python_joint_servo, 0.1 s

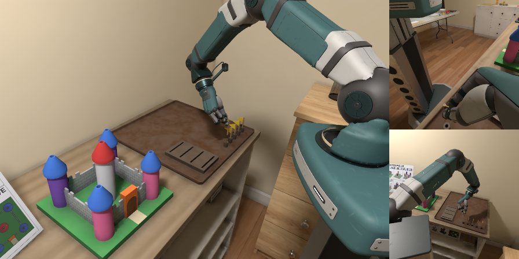R joints 57 61 77 86 -117, 261 -371 111, -65 0 -76, 22 96 -18, 0, tips 15 38 125, 17 51 125, 6 43 69. Torso joints 741. Base. Camera 402 454 557, -4 -86 -51, -100 -1 9
arm.servo_j([0.988, 1.059, 1.343, 1.507, -2.038])
arm.gripper.move(0.000)
arm.move_thumb(0.015, 0.038, 0.125)
arm.move_index(0.017, 0.051, 0.125)
arm.move_middle(0.006, 0.043, 0.069)
torso.move(0.741)
base.move(0.000, 0.000, 0.000)

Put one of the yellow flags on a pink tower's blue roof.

arm.servo_j([0.986, 1.054, 1.348, 1.504, -2.030])
arm.move_thumb(0.015, 0.042, 0.125)
arm.move_index(0.017, 0.049, 0.125)
arm.move_middle(0.006, 0.043, 0.070)
